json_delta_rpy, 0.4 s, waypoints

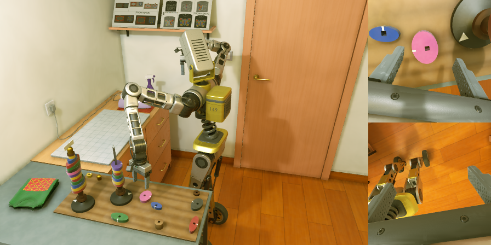R 273 -297 1256, 0 0 -100, 0 -100 0, 110. L 138 576 957, 2 6 -100, 96 -27 0, 75. Base. Camera -535 1504 1894, 37 -80 -47, -91 -41 -2

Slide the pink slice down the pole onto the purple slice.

{"right": {"position": {"x": 0.0, "y": -0.1, "z": -0.1}}, "left": {"position": {"x": -11.0, "y": -11.0, "z": -62.4}, "rotation": {"roll": -3.6, "pitch": 1.1, "yaw": 23.6}}}
